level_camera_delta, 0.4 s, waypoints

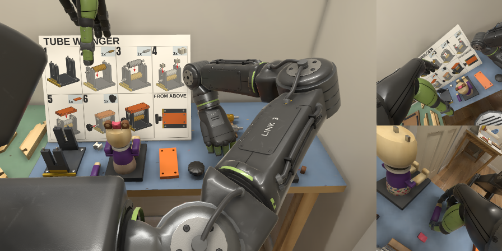R 108 516 529, 21 98 5, 24 0 -97, 31, tips 15 14 125, 16 76 125, 6 44 65, -10 41 58, -22 41 53. L -158 185 460, 0 100 0, 4 0 -100, 96, tips 15 12 123, 21 -106 124, 4 -106 125, -13 -107 122, -28 -104 102. Camera 546, 0 62 78, 100 0 0

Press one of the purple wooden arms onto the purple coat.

R527446496499513499485t502523496i502478495m500501498r500501498l500501498 L500500500500500500500
